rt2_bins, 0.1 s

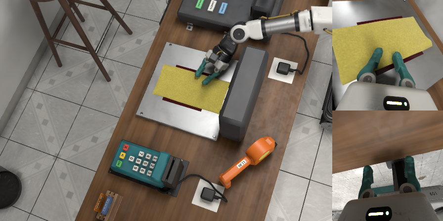R 400 46 53, 0 0 -100, 0 -100 0, 72. L 703 495 29, 44 69 -57, 84 -54 0, 22. Camera 437 1037 1256, 26 -29 -92, -92 -36 -14

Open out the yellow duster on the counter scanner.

0 128 128 128 128 128 128 0 129 124 129 126 129 126 175
